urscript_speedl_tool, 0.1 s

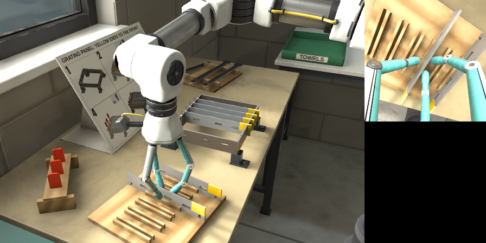R -39 524 611, 0 100 0, 55 0 83, 23, tips 0 -18 199, 15 9 199, -16 9 199. Base. Camera 569, 0 49 87, 100 0 0

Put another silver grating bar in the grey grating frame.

speedl(in_tool([0.000, 0.000, 0.000, 0.00, 0.00, 0.00]), a=5)
rq_move(234)
set_thumb([0.000, 0.025, 0.000])
set_index([-0.019, -0.015, 0.000])
set_middle([0.022, -0.013, 0.001])
set_base([0.000, 0.000, 0.00])
